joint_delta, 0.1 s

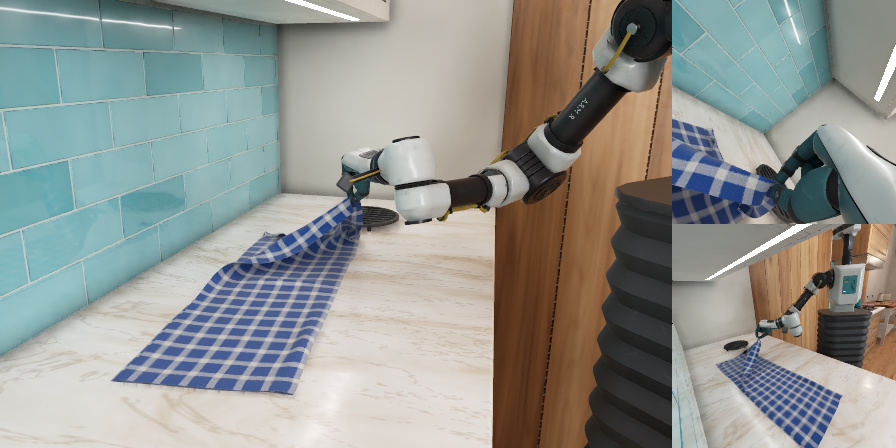R joints -11 41 107 -34 -108 80, 278 -579 134, -21 -58 -79, 8 -81 58, 0, tips 15 40 123, 16 55 124, 7 46 62, -10 43 56, -22 42 51. Torso joints 458. Camera 825 321 376, -47 -84 -27, -87 49 0

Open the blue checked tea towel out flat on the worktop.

R429521546422504492500t502517493i503484493m500500500r500500500l500500500
